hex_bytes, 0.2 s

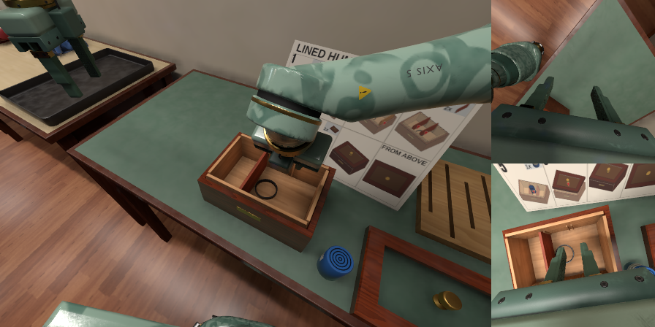R 91 311 264, 22 90 38, 87 0 -49, 26. L -317 201 377, 1 100 0, 0 0 100, 66. Base. Camera 472, 0 77 64, 100 0 0

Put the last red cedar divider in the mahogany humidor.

8DFA3686181C7747FDC39800800800800800800664800800800
